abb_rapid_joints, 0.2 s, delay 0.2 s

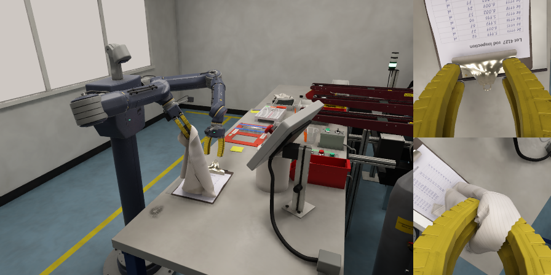R joints 115 54 -100 134 -135 96 20, 535 -244 1186, 56 2 -83, 45 -85 28, 1. L joints 97 24 -112 101 118 -63 -9, 560 11 971, -4 -31 -95, -99 13 0, 57. Camera 973 -1339 1661, -29 88 -38, 95 31 -3
T_ROB_R: MoveAbsJ [114.5,54.5,-99.7,134.1,-135.2,96.0,20.3], vmax, fine, tool0;
T_ROB_R: g_MoveTo 1.1;
T_ROB_L: MoveAbsJ [97.2,23.6,-112.2,101.0,118.0,-62.5,-8.8], vmax, fine, tool0;
T_ROB_L: g_MoveTo 57.2;

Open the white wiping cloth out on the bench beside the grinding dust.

T_ROB_R: MoveAbsJ [117.3,55.4,-101.7,133.8,-133.0,94.7,6.6], vmax, fine, tool0;
T_ROB_R: g_MoveTo 0.0;
T_ROB_L: g_MoveTo 55.9;
